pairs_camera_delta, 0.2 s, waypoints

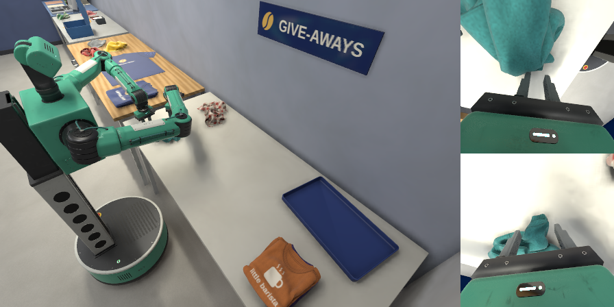R -345 -215 1522, 1 73 68, 97 17 -19, 72. L -523 -176 1489, 1 73 69, -69 50 -52, 28. Base. Camera 950, 0 -73 -69

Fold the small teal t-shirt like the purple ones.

R: position x=+0 y=+4 z=+4 | L: position x=+0 y=+4 z=+3
